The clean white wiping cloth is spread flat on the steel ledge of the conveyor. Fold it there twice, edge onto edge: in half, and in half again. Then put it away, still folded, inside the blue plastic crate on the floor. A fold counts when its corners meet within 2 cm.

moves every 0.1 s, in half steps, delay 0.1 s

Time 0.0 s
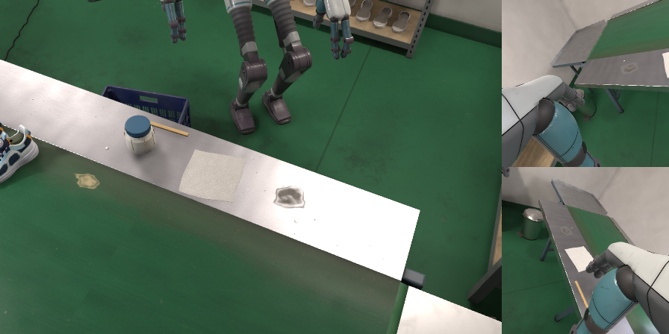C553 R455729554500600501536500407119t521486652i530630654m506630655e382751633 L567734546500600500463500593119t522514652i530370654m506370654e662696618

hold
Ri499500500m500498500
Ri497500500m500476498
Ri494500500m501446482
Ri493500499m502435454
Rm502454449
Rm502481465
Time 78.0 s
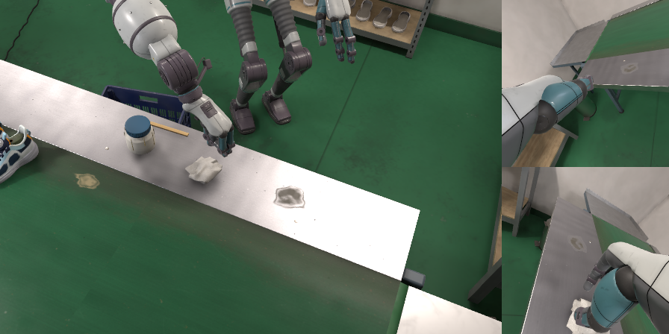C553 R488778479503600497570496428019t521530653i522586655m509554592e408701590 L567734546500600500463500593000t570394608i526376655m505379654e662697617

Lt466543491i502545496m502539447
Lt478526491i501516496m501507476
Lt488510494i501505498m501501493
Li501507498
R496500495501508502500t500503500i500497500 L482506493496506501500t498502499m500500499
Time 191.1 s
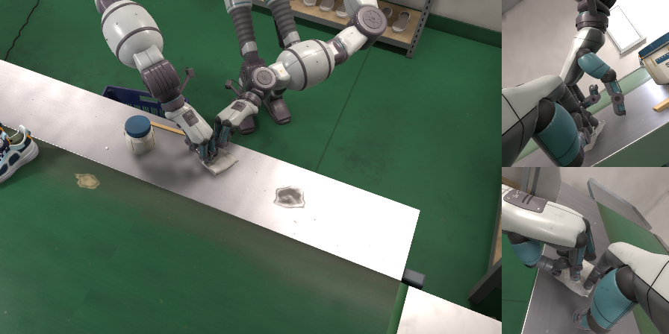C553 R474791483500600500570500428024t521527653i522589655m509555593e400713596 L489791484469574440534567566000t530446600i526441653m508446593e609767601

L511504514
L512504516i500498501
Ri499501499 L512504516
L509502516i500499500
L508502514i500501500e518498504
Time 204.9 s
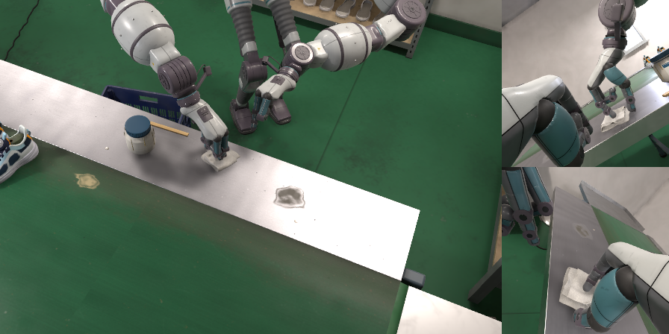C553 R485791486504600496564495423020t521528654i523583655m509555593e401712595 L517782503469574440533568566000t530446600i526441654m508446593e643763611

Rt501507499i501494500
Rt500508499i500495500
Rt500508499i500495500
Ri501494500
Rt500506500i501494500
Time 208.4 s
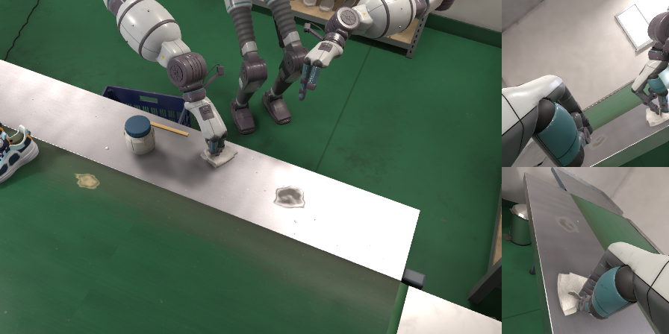C553 R486791486503600494538494408000t519547654i525564655m509556579e400711596 L555756513475577442529563572000t530446600i526440654m508446593e674737626

R510512513501534502500 L579456535516480495500e542430536
R512512516501534502500 L581460537518478494500e542430539
R514512519500536500500 L580464540521476494500e536432538
R512512519500536500500 L574468542521474494500e527438532
R513512518501534502500 L569474541522474493500e522442529
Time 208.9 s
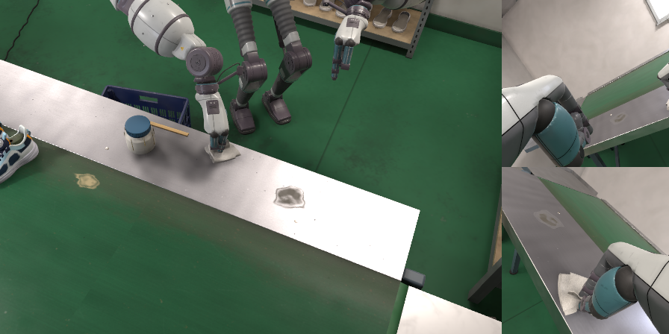C553 R489791490501600494506494400000t519548654i525564655m509556579e402710594 L577745525489587451514550585000t530446600i526440654m508446593e685720636

R513512518501534502500 L558484534521476494500e513452520
R514512519500534503500 L545488526516480495500
R514512519501532502500 L526496515512486496500
R512512516501528502500 L511498504
R511512514501526502500
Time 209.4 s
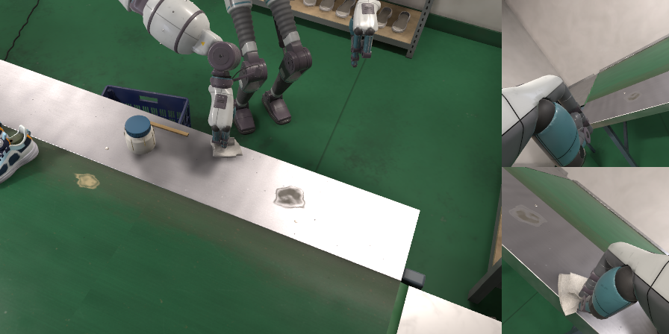C553 R492791495499600494477494403000t518548654i525564655m509556579e407707588 L588742532498592461502539592000t530446600i526440654m508446593e687713640

R510512513501526502500 L499502498
R508512511501522502500
R506510508501518502500
R504510505501512502500
hold
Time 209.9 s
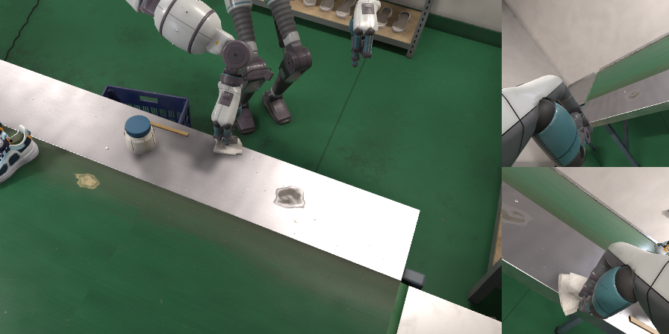C553 R494791497498600494461493408000t518548654i525564655m509556579e412706585 L588742532499592461502539592000t530446600i526440654m508446593e687713640

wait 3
L500502497
hold
hold
Rt503507497 L500500497
Rt501491500
Rt500486501
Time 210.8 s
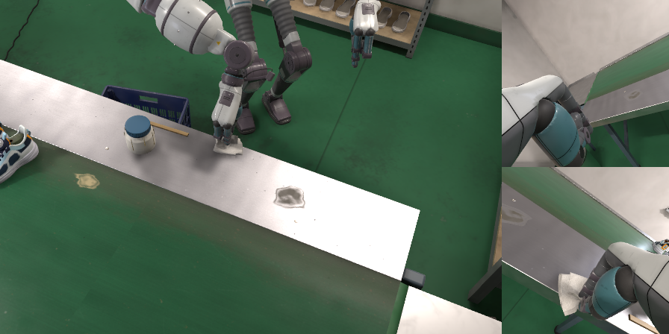C553 R494791497497600494459493409000t518541654i526557653m509556579e413705584 L588742531499592461502539592000t530446600i526440654m508446593e687713640

Rt499485501 L499502498
Rt498484500
Rt498485499
Rt498486499
Rt499488498
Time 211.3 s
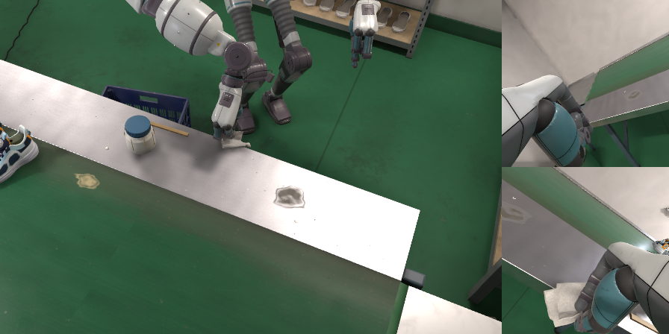C553 R494792497497600494459494409011t514515654i530538643m509556579e413705584 L588743531499592461502539592000t530446600i526440654m508446593e687713640

hold
hold
hold
hold
hold
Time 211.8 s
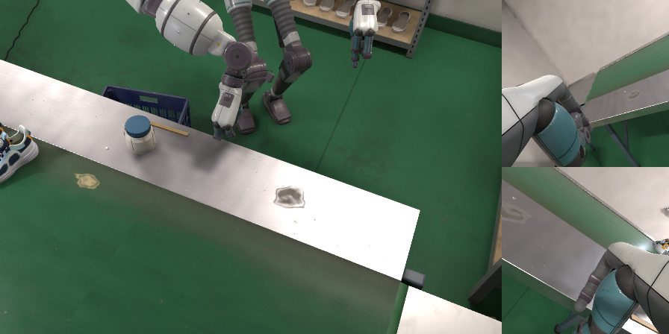C553 R494792497497600494459494409019t514508653i530538643m509556579e413705584 L588743531499592461502539592000t530446600i526440654m508446593e687713640

Rt500501500
hold
hold
R502500503t501505501i499502502m500499503
R512490519t507528500i494533511m500499510
R519478541t507524500i493545511m500499510
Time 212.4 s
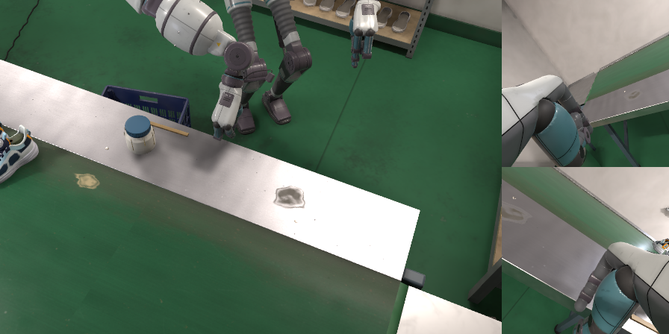C553 R494792498497600494459494409016t515512653i529541645m509555581e413705584 L588743531499592461502539592000t530446600i526440654m508446593e687713640

R514466565t505513499i494539507m500500508e477504520
R501462582500498500500t502497500i497523502m500500506
R482462589500490500500t501493500i498512500m500500503
R468464590499482498500i499507500m500500502
R463468583496474498500
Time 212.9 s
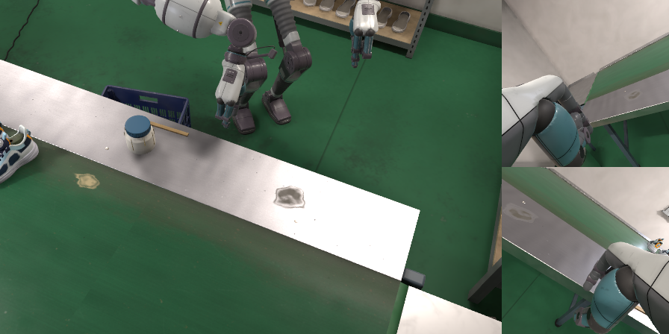C553 R495783515498600493462493408024t521527653i522588655m509554592e404706592 L588743531499592461502539592000t530446600i526440654m508446593e687712640

R465474577494468499500e421560605
R469480566494464499500
R473486553496464498500
R475488544495464496500
R477490540495464496500
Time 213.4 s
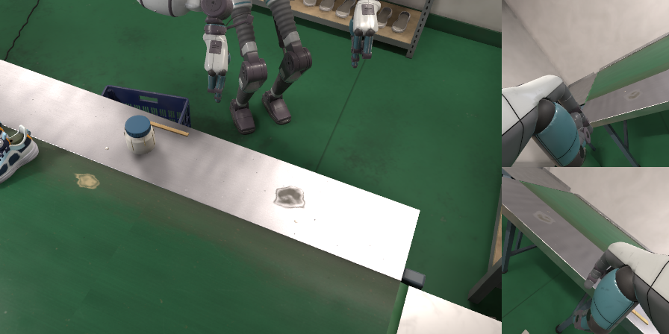C553 R487776536502599487494487401028t521525653i522591655m509555593e382725624 L588743531499592461502539592000t530446600i526440654m508446593e687713640

R478492534493464498500
R482492529493466498500
R482494526493466498500e483544580
R482496523495464496500e486540578
R483496520495464496500e492538569
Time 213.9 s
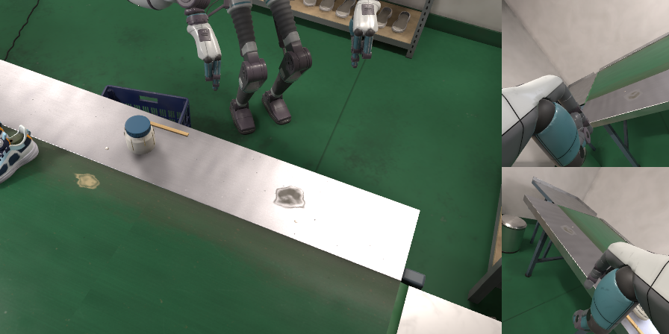C553 R483774544508598483523481405028t521525653i522591655m509555593e377738643 L588743531499592461502539592000t530446600i526440654m508446593e687713640

R483496518492464496500e495532564
R482498516493464498500e495524556
R484498515495466496500e498514544
R486500511495466496500
R484500509495464496500
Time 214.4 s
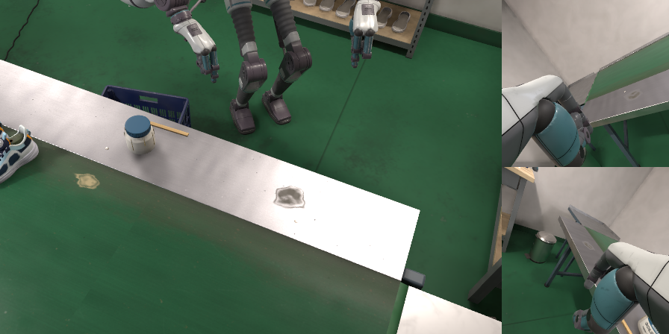C553 R478773549517597480555474421028t521525653i522591655m509555593e375746661 L588743531499592461502539592000t530446600i526440654m508446593e687713640

R486498508495464496500
R488498507495468496500
R490500503495474496500
R491500502496480498500
R496500501499488498500
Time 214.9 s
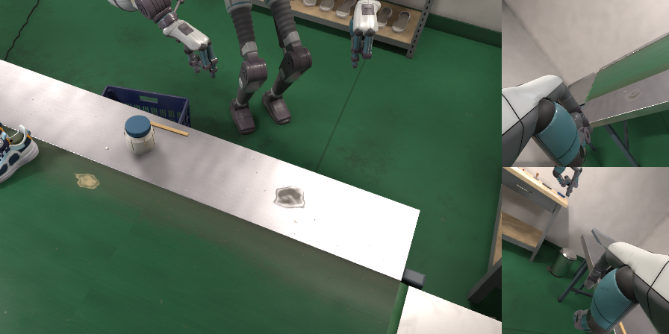C553 R475772551525595481575468442028t521525653i522591655m509555593e376749664 L588743531499592461502539592000t530446600i526440654m508446593e687713640

hold
hold
hold
R500504500 L500502500e502516499
R500514500e506530498 L500512500e498556491
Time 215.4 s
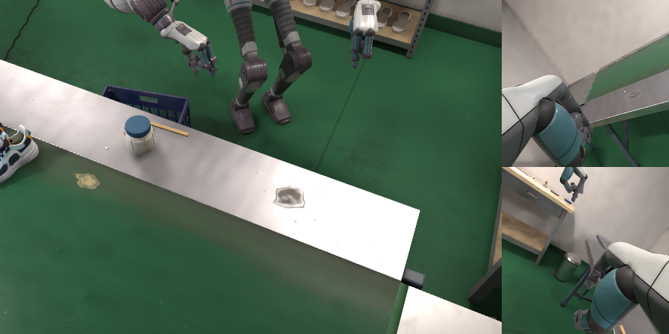C553 R475772551526595481577468444028t521525653i522591655m509555593e376749664 L588743531499592461502539592000t530446600i526440654m508446593e687714639

R500526500e510560497 L502528499e496594485
R499536498e513576498 L500540497e494612482
R500546500501500502500e515582496 L500550497e491620482
R500554500e516582498 L502556499e490624483
R500554500e514578499 L502556499e488618484
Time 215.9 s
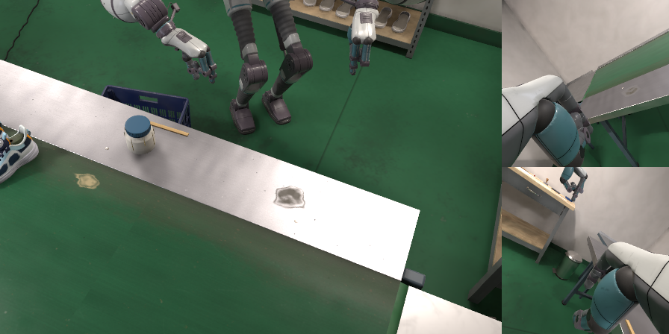C553 R475782551525595482577469444028t521525653i522591655m509555593e379769664 L588753531499592462502538592000t530446600i526440654m508446593e686744635

R500550500e513574500 L502552499e488604484
R499544498e512566499 L499546498e491590484
R499544498e510564497 L500544500e491582484
R500542500e510564497 L500542500e490582483
R500542500e510564497 L500542500e488582481
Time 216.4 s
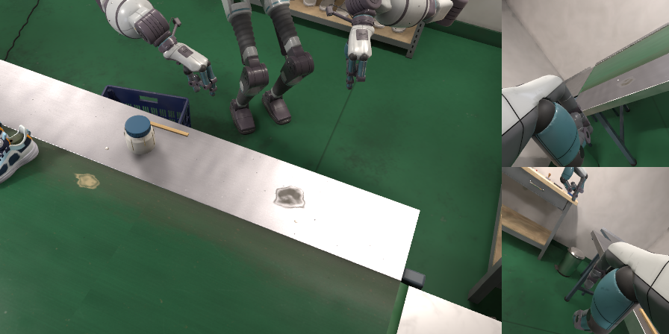C553 R475796551526595482577469444028t521525653i522591655m509555593e383788663 L588766531499592461502539592000t530446600i526440654m508446593e683770631

R500544500e510564497 L500546500e488584481
R500546500e513566498 L502546499e486586481
R500542500e512564496 L500540500e484580479
R500540500e512564496 L498540501e484580479
R500540500e512564496 L500540500e483582478
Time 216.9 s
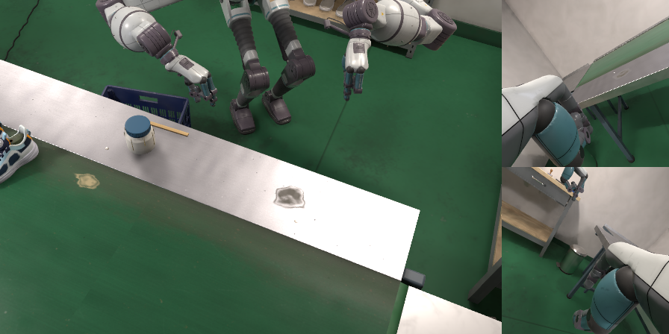C553 R475807551526595482577469444028t521525653i522591655m509555593e386806663 L588778531498592461502539592000t530446600i526440654m508446593e680793626

R500540500e514566495 L500540500e479586476
R500534500e514566492 L500534500e475582474
R498524501e513560490 L500522500e474574472
R498512501e510540493 L498508501e473556478
Re505518496 Le479532488
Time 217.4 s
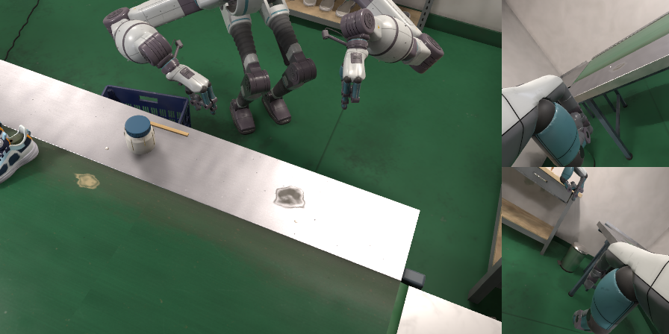C553 R475816551526595482577469444028t521525653i522591655m509555593e389822661 L588786531498592461502539592000t530446600i526440654m508446593e673813620

R501500502500500500500 L500500503
hold
hold
hold
R505532484501512502500
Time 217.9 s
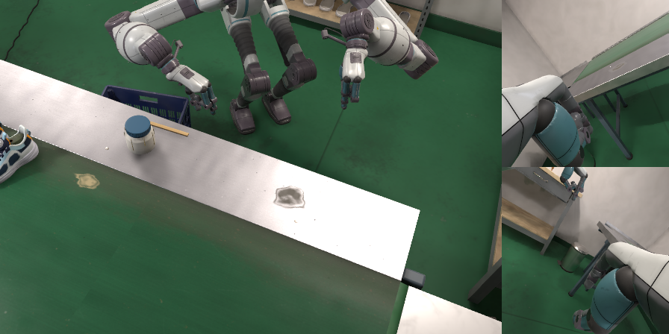C553 R475816552526595482577468444028t521525653i522591655m509555593e389822661 L588786531499592461502539592000t530446600i526440654m508446593e672815620

R513566468504524502500 L500500500
R518588461506530501500
R517598460506532501500
R517600460504532502500
R519600458504532505500
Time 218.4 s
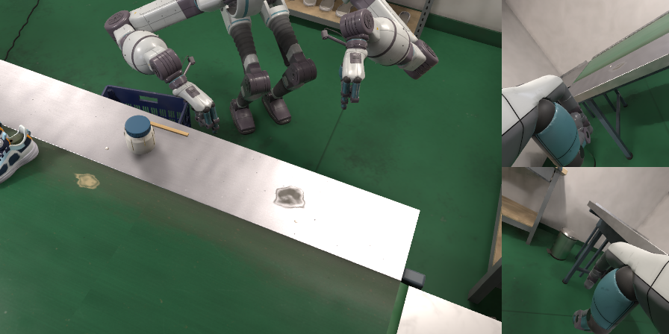C553 R479836543520596482562473426028t521525653i522591655m509555593e390823660 L588786531499592461502539592000t530446600i526440654m508446593e672815619

R517602460505532504500e522538479
R515604461504532502500
R515604461504532502500
R515604461504530502500
R515604464504528502500
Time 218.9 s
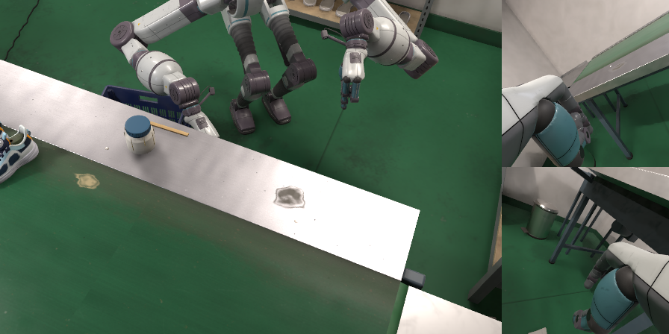C553 R482861533513598483541479411028t521525653i522591655m509555593e395832654 L588786531499592461502539592000t530446600i526440654m508446593e672814620

R513604465504528502500e568590491
R513604465504528502500
R515606466505528504500
R513606468505526504500
R513606468504526502500
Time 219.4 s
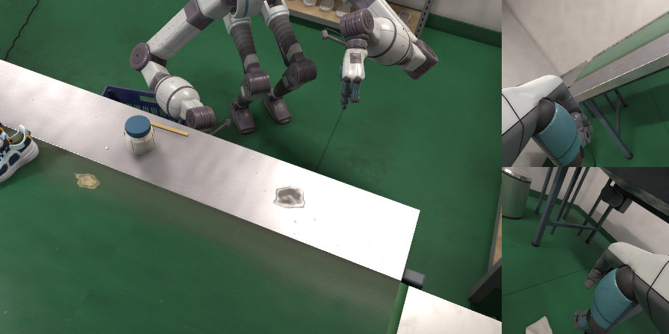C553 R487892522506599486515486402028t521525653i522591655m509555593e417858650 L588786531499592461502539592000t530446600i526440654m508446593e672815619

R513606468504524502500
R513608470505524504500
R513608470505524504500
R513608470504524502500
R510608470504524502500
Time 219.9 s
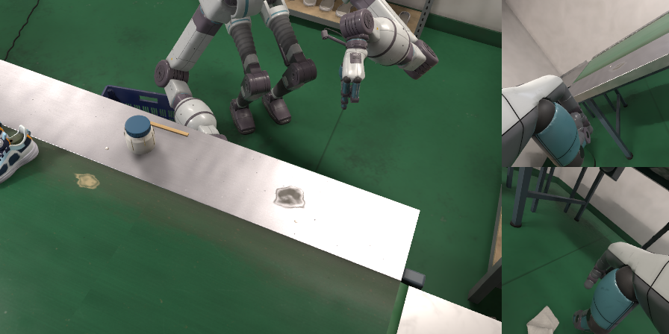C553 R489918514503600491495491401028t521525653i522591655m509555593e436871648 L588786531499592461502539592000t530446600i526440654m508446593e672815619

R511608472504522502500
R511608474504522502500
R511608474504522502500e580526473
R510608473504522502500e576520465
R508608474504522502500e577516459
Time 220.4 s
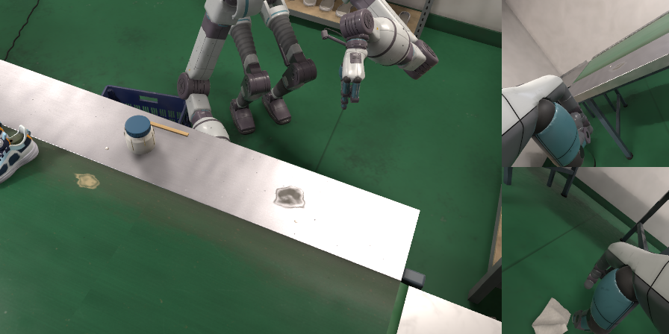C553 R492948507501600496474496403028t521525653i522591655m509555593e458881642 L588786531499592461502539592000t530446600i526440654m508446593e672815619

R502606473504520502500
R494600472503516500500
R490584477502514499500
R491562484502510499500
R494532492
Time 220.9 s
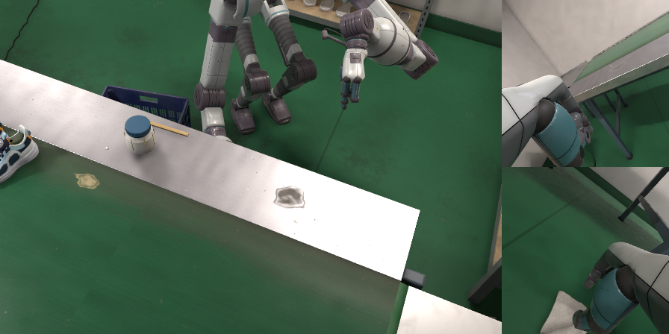C553 R492976499501600501458501409028t521525653i522591655m509555593e476882628 L588786531499592461502539592000t530446600i526440654m508446593e672815619

hold
hold
hold
R499524498500502500500
R498544497
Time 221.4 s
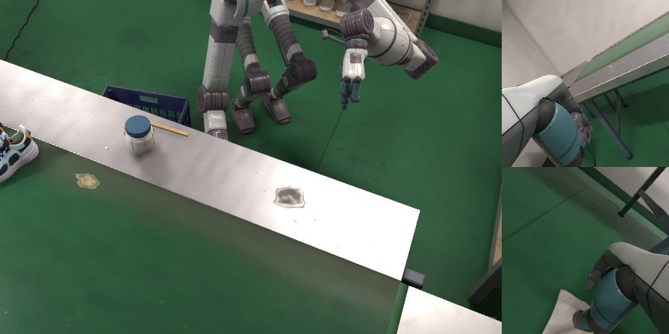C553 R491979498500600501457501410028t521525653i522591655m509555593e478882626 L588786531499592461502539592000t530446600i526440654m508446593e672815620

R499546498
R499532498
R498518501
hold
hold
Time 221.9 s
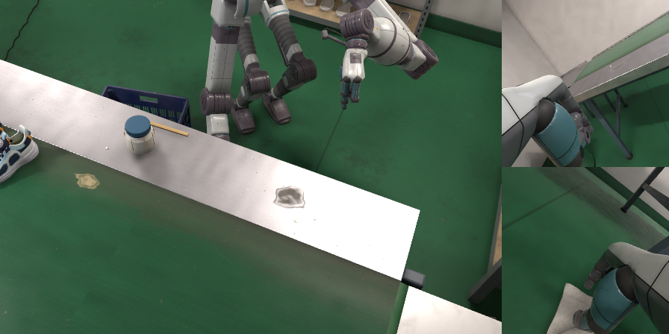C553 R491988498500600501456501410028t521525653i522591655m509555593e481881623 L588786531499592461502539592000t530446600i526440654m508446593e672815619

hold
hold
R500504500
R500510500
R500512500
R500510500
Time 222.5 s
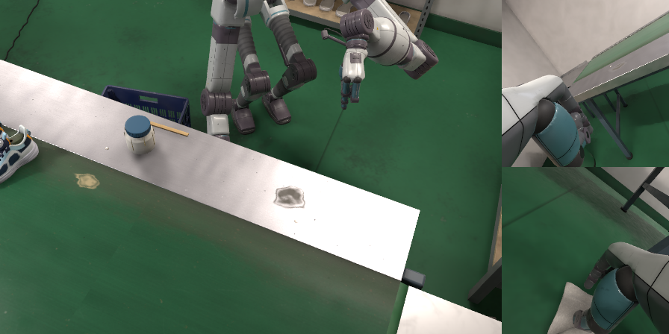C553 R491990498500600501456501410028t521525653i522591655m509555593e481881622 L588786531499592461502539592000t530446600i526440654m508446593e672815620

R500510500
R500512500
R500512500
R501500502
R501500502
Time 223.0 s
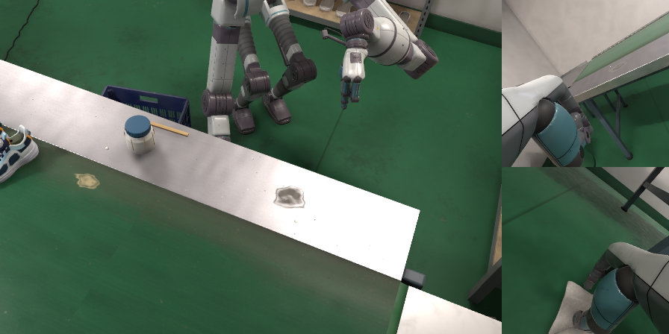C553 R491991498500600501456501410028t521524653i522591655m509555593e482881621 L588786531499592461502539592000t530446600i526440654m508446593e672815620

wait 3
Rt500501500
hold
R500506500
R500512500
hold
Ri500502500
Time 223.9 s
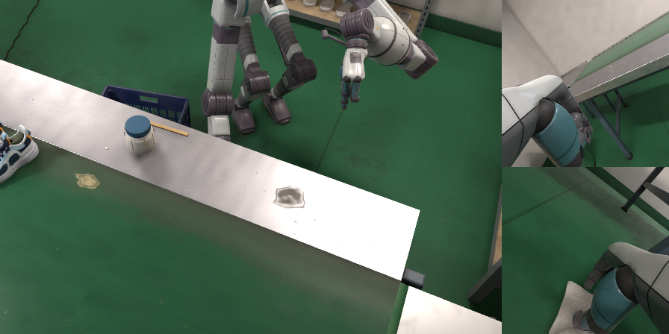C553 R491991498500600500456501410028t521524653i522590655m509555593e482881620 L588786532499592461502539592000t530446600i526440654m508446593e672815620

R500512503
Rt501502500
R500510503i500503500
R500502503t501503500
R501496502
R505494504
R511496504i500499500
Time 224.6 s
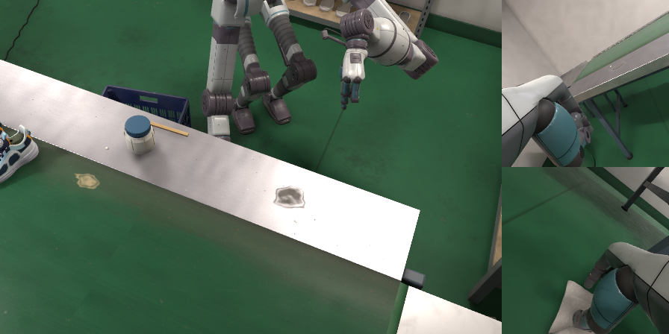C553 R491991498500600501456501410028t522526653i522593654m509555593e482881621 L588786531499592461502539592000t530446600i526440654m508446593e672815620

R508504504t500499500
R504510502
R500510500i500499500
R501510502t500499500
Rt500499500
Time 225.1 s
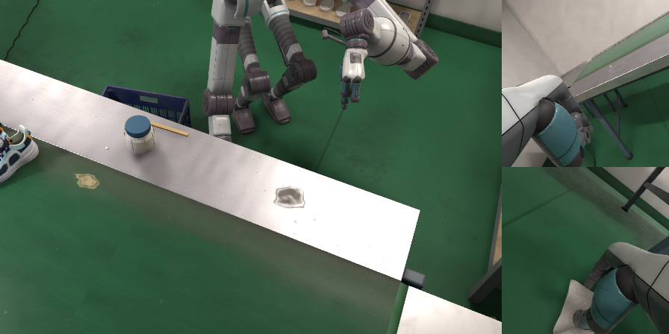C553 R492991498500600501456501410027t521525653i522591654m509555593e483881621 L588786532499592461502539592000t530446600i526440654m508446593e672815620

Rt500499500
R500510503
Ri500500501
Rt500501500
Rt500504500i500496500
R501512504i501495500
Rt501505500i501494500
Rt501500500
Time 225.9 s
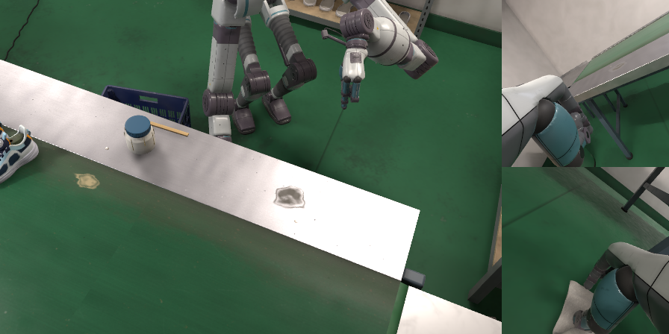C553 R492991498500600500456500410027t521525653i522590655m509555593e483881621 L588786532499592461502539592000t530446600i526440654m508446593e672815620

Rt500499500i501493500
Ri501492500
hold
Ri501490499
Ri501489499
hold
Ri502488499
Ri502487498
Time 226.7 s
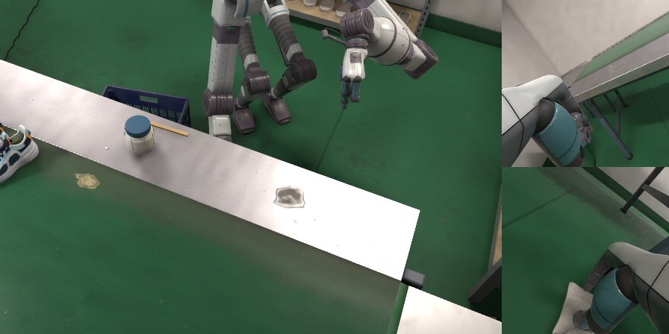C553 R492991498500600499456499410025t521525653i522585657m509555593e483881621 L588786532499592461502539592000t530446600i526440654m508446593e672815620

Ri502486498
Ri502486498
hold
Ri502488498
Ri502487498
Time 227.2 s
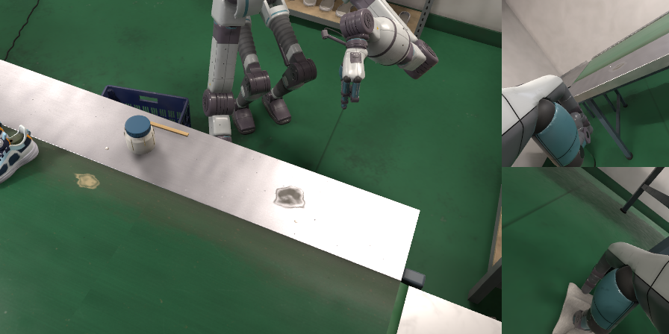C553 R492991498500600499456499410022t521525653i523579657m509555593e483881621 L588786532499592461502539592000t530446600i526440654m508446593e672815620

hold
Ri502488498
Ri502487498
hold
Ri502487497
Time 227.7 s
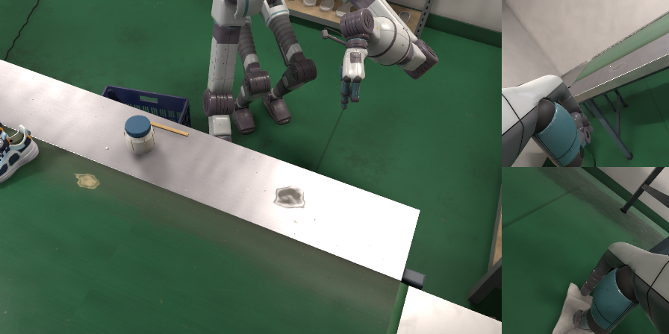C553 R492991498500600499456499410018t521525653i524571657m509555593e483881621 L588786532499592461502539592000t530446600i526440654m508446593e672815620

Rt501508499i502488497m500500499
Rt501517497i503483494m500500496
Rt502525495i504478491
Rt503526494i504480491m500500496
Rt503524494i503484492m500500496
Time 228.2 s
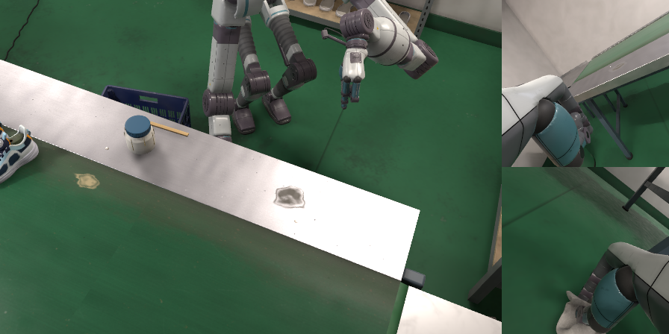C553 R493992499501600501456501410000t521534652i527553651m509555589e483881621 L588786532499592461502539592000t530446600i526440654m508446593e672815620

Rt503525494i503484492m500500496
Rt503525493m500500496
Rt503525493m500500496
R498508501t503524494i503485493m500500496
R498504501t503520495i502488494m500500496
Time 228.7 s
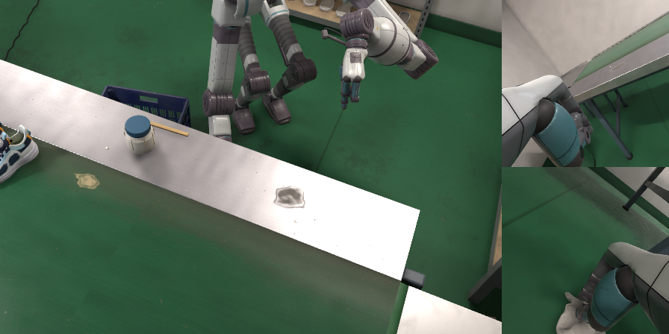C553 R493992499501600501456502410000t520535653i527554652m509555582e483881621 L588786532499592461502539592000t530446600i526440654m508446593e672815620

R498496501t503518496i502490496
R498488501t502516496i501492496m500501498
R498480501t502515497i501493497
R500472500t502513497
R500466497t502511498i501492497
